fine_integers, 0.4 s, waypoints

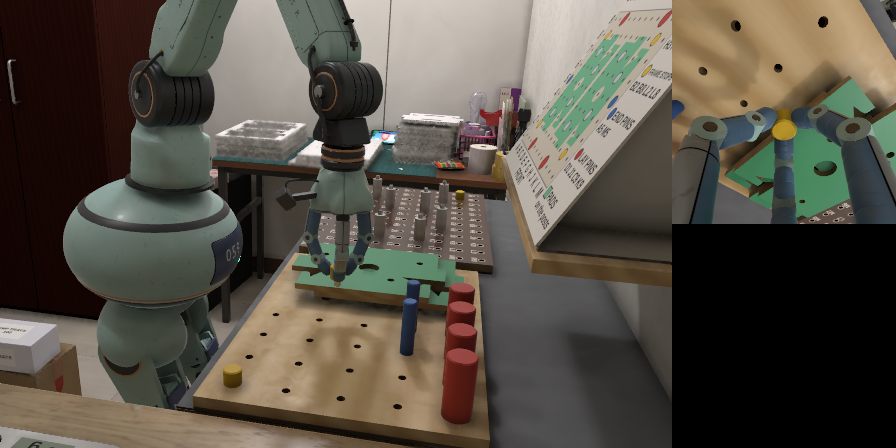R 360 -258 970, 0 -1 -100, -26 97 -1, 15, tips 0 -16 146, 13 8 146, -13 7 146. Base. Camera 500 -1054 1311, -17 93 -32, 98 19 3
35987,-25814,96970,4109,-31094,128,1489,0,-1578,14573,1328,802,14611,-1305,747,14577,0,0,0

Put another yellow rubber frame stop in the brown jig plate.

40883,-17441,97123,4119,-31131,27,2009,0,1074,12920,-1926,-1150,11910,1893,-1145,11933,2,3,0
